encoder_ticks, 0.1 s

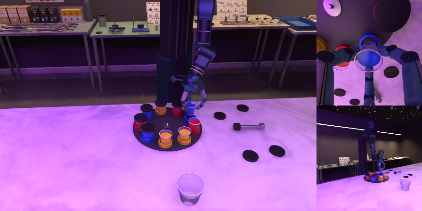R joints 50 11 111 -26 -89 -144, 298 -328 92, 0 0 -100, 4 100 0, 43, tips 0 -30 152, 24 14 152, -26 15 152. Torso joints 812. Base. Camera 855 -1058 671, -62 57 -54, 68 73 0
2612,2168,3306,1756,1030,405,43,0,-30,152,24,14,152,-26,15,152,812,0,0,2048

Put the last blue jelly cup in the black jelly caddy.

2611,2163,3299,1755,1041,411,28,0,-20,149,11,6,147,-13,8,147,812,0,0,2048
